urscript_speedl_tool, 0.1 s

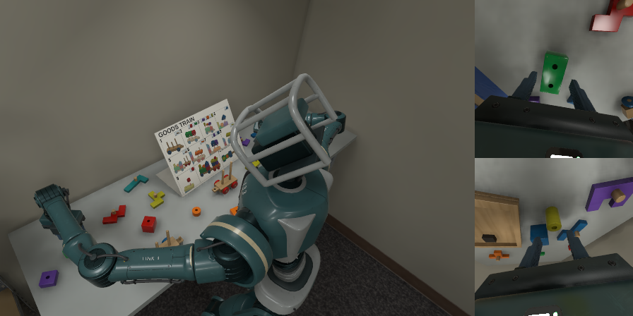R 217 865 1173, 17 83 53, -95 0 30, 49. L -498 869 531, 0 100 1, 100 0 0, 65. Base. Camera 938, 5 66 75, 100 -8 0

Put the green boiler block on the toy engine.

speedl(in_tool([0.000, 0.000, 0.000, 0.00, 0.00, 0.00]), a=5) # right
rq_move(140) # right
speedl(in_tool([0.001, 0.000, 0.023, 0.00, 0.00, 0.00]), a=5) # left
rq_move(105) # left
set_base([0.000, 0.000, 0.00])
